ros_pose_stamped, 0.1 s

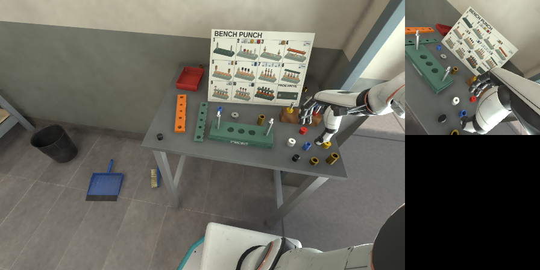R 499 -118 109, -1 0 -100, 95 30 -1, 70, tips 22 19 177, 33 111 178, 9 110 178, -14 57 94, -30 55 85. Base. Camera 15 171 597, 62 12 -78, 19 -98 0
pose: {position: {x: 0.4993, y: -0.1178, z: 0.1087}, orientation: {x: -0.591, y: -0.807, z: 0.005, w: 0.003}}
gripper: {position: 0.0704}
thumb: {thumb_x: 0.0216, thumb_y: 0.0191, thumb_z: 0.1767}
index: {index_x: 0.0334, index_y: 0.1114, index_z: 0.1781}
middle: {middle_x: 0.0086, middle_y: 0.1103, middle_z: 0.1780}
ring: {ring_x: -0.0142, ring_y: 0.0571, ring_z: 0.0940}
little: {little_x: -0.0302, little_y: 0.0552, little_z: 0.0848}
base: {forward: 0.0000, left: 0.0000, turn_left: 0.000}

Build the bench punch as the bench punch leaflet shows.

pose: {position: {x: 0.5084, y: -0.0953, z: 0.0894}, orientation: {x: -0.570, y: -0.822, z: 0.001, w: 0.001}}
gripper: {position: 0.0526}
thumb: {thumb_x: 0.0216, thumb_y: 0.0281, thumb_z: 0.1767}
index: {index_x: 0.0334, index_y: 0.0994, index_z: 0.1781}
middle: {middle_x: 0.0086, middle_y: 0.0993, middle_z: 0.1780}
ring: {ring_x: -0.0142, ring_y: 0.0573, ring_z: 0.0943}
little: {little_x: -0.0298, little_y: 0.0550, little_z: 0.0850}
